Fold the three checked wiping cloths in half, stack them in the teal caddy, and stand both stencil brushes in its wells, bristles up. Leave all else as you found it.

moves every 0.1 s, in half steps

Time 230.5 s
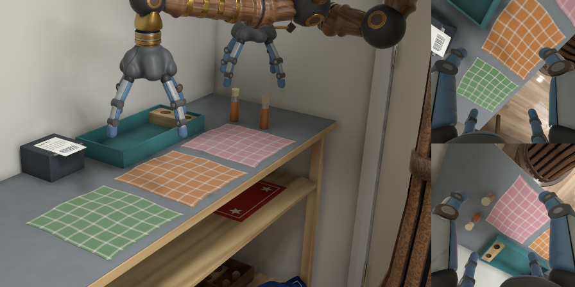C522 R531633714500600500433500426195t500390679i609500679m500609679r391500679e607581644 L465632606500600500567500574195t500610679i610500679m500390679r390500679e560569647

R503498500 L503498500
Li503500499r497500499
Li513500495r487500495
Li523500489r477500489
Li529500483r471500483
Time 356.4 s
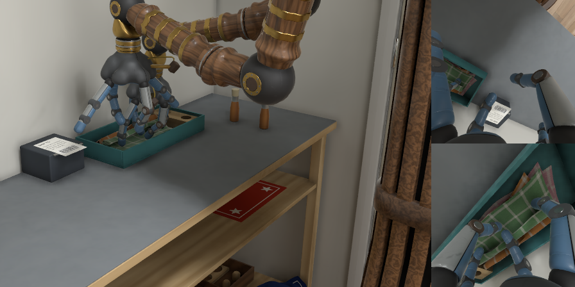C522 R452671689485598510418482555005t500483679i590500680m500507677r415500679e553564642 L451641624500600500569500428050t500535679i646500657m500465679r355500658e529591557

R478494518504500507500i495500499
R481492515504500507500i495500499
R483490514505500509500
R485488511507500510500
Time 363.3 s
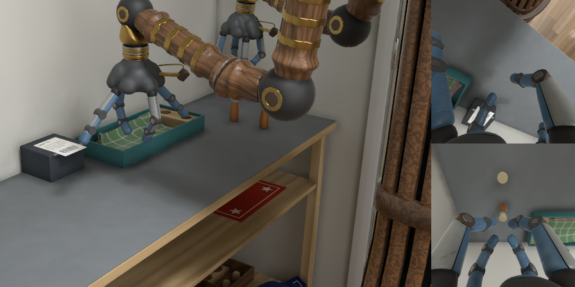C522 R522636742491599506402493481036t500468676i524500676m500523676r476500676e588583654 L457640606500600500569500428050t500535679i646500657m500465679r355500658e537595542

R503524497t500508498i493500497m500494497r507500497
R506548497t500515494i485500491m500484491r516500491
R504556499t500498502i507500503m500507503r493500503
R503556500
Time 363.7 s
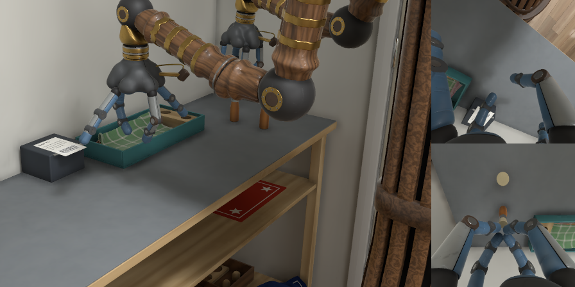C522 R522645742492600505402493481013t500480673i513500671m500513671r487500671e589583654 L457640606500600500569500428050t500535679i646500657m500465679r355500658e537595542

R503554500
R503552497
R502546496
R503538497r499500500
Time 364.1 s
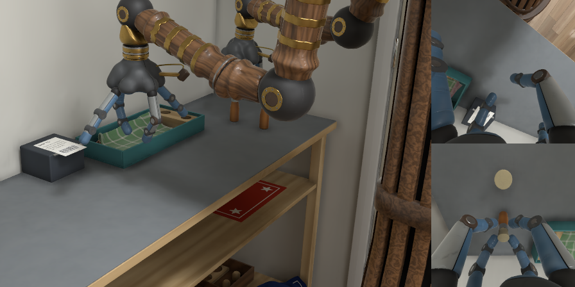C522 R522657742492600505402493481039t500470679i529500679m500529679r471500679e590584654 L457640606500600500569500428050t500535679i646500657m500465679r355500658e537595542

R501520499
hold
R501498499
hold
Rt500504500i497500500m500497500r503500500
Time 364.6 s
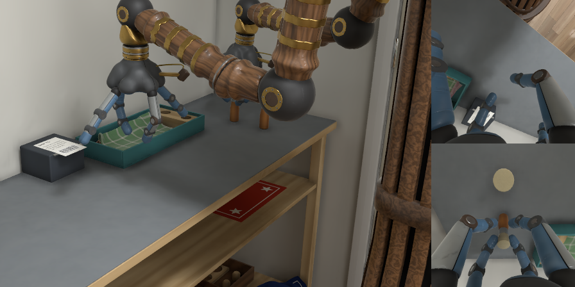C522 R522660742491599506402493481040t500470679i529500679m500529679r470500679e590584654 L457640606500600500569500428050t500535679i646500657m500465679r355500658e537595542

Rt500506500i495500500m500495500r505500500
Rt500506500i495500500r505500500
Rt500506500i495500500m500495500r505500500
Rt500506500i495500500m500495500r505500500
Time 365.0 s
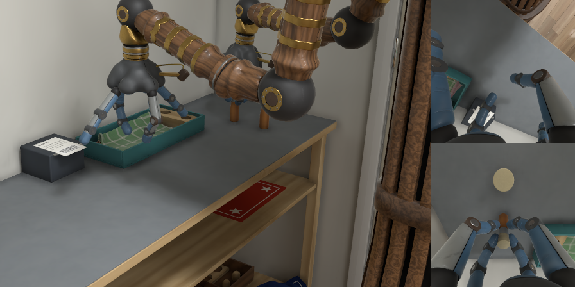C522 R522660742491599506402493481027t500478679i524500679m500524679r476500679e590584654 L457640606500600500569500428050t500535679i646500657m500465679r355500658e537595542

Rt500506500i495500500m500495500r505500500
Rt500506500i494500500m500494500r506500500
Rt500506500i494500500m500494500r506500500
Rt500501499i494500499m500499499r501500499
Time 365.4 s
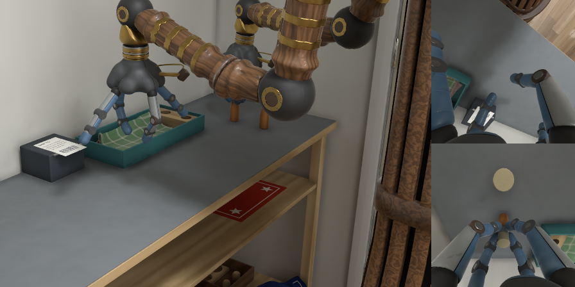C522 R522659742491599506402493481019t500482681i519500680m500521681r480500680e590584654 L457640606500600500569500428050t500535679i646500657m500465679r355500658e537595542

Rt500505497i495500497m500493496r506500497
Rt500509494i489500493m500486492r513500492
Rt500511494i488500492m500484492r516500492
hold
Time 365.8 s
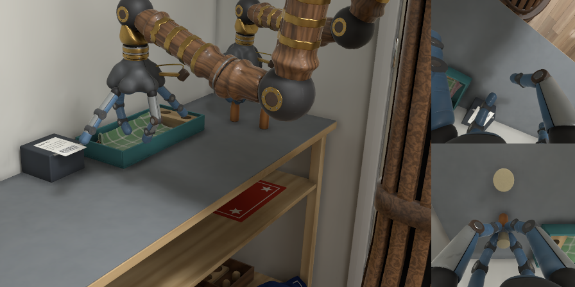C522 R522660742491599506402493481018t500483679i518500679m500520679r480500679e590584654 L457640606500600500569500428050t500535679i646500657m500465679r355500658e537595542

Rr514500493
Ri488500494
R500496497
R500492497
R501476499
